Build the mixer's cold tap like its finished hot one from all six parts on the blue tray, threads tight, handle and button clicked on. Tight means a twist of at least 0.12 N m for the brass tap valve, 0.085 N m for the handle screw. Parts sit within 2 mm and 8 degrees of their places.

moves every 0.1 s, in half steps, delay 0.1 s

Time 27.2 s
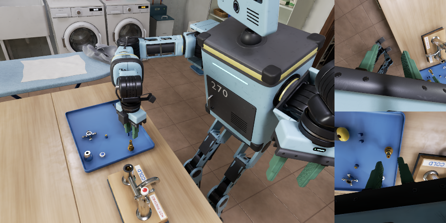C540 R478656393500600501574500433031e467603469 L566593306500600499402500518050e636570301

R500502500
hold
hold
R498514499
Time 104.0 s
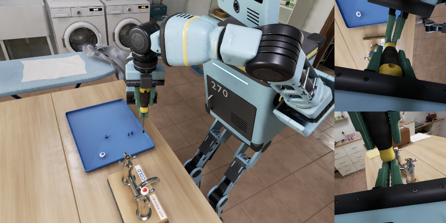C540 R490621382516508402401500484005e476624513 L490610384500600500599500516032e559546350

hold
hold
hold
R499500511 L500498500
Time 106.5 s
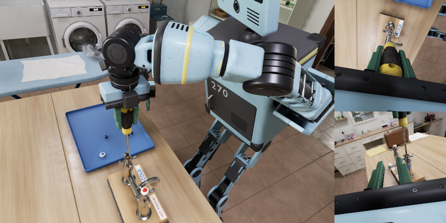C540 R488621391515508402401500485026e479618523 L480605353500600500588500548032e557553345

L501508498
L500508500
L500508500
L499508502
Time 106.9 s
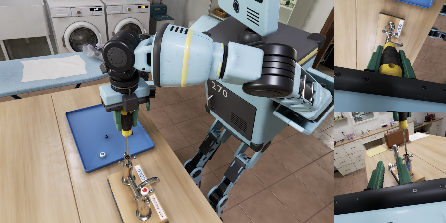C540 R488621391515508402401500485026e479618523 L480607353500600500588500548032e557553344

L499508502
hold
hold
L498510499503546499500e499504497
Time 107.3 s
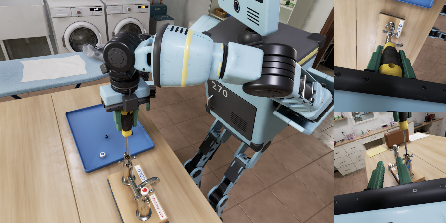C540 R488621392515508402401500485026e479618523 L480607353500600500588500548032e556553344

L498510499503590499500e499512490
L499510502500608500500e499516486
L499510502500610500500e499516486
L500508500500612500500
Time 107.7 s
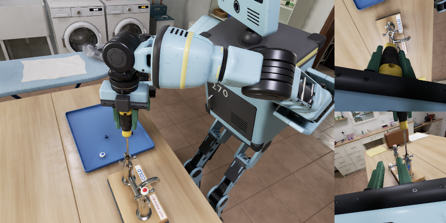C540 R489621392515508402401500485026e479618523 L480607353500600500598500478032e556555342

L500508500503612499500
L500508500503612499500
L499508502501612498500
L499508502500612500500
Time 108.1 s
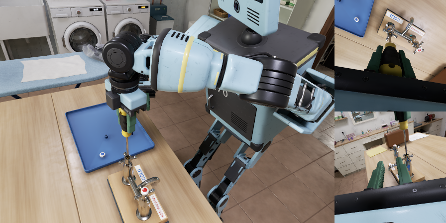C540 R488621391515508402401500485026e479618523 L480607353500600500551499414032e556559340

L499508502503612499500
L498508499503612499500
L498508499503612499500e499512493
L500508500502610501500
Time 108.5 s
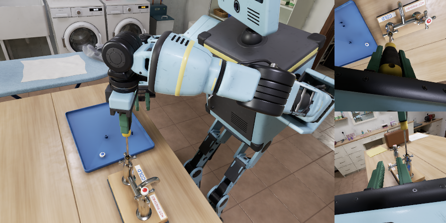C540 R488621392515508402401500485026e479618523 L480607353500600500472500404032e555561339

L500508500500610500500
L500508500501612498500
L497508501501612498500
L500508500501612498500
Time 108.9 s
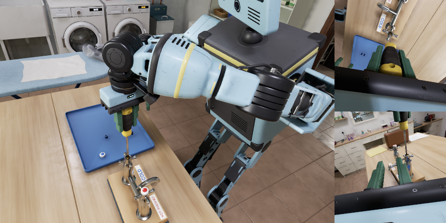C540 R488621392515508402401500485026e479618523 L480607353500600499411500455032e555564337

L500510500500610500500
L500510500502610501500
L500510500501612498500
L498510499501612498500
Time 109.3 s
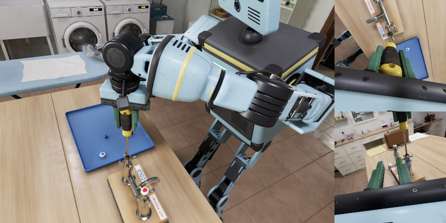C540 R489621392515508402401500485026e479617523 L480607353500600500406500533032e554566336

L498508499501612498500e498508499
L498508499500612500500e496506498
L497508501500604500500e498508499
L497502501500566500500
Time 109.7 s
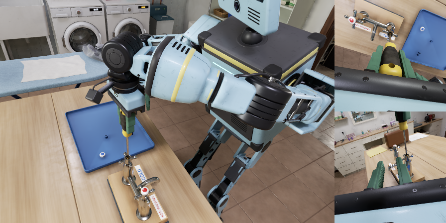C540 R489621392515508402401500485026e479618523 L480607353500600500458500591032e554567336

L497498501500526500500
L499492502
L501486503500494500500
L501488503500456500500
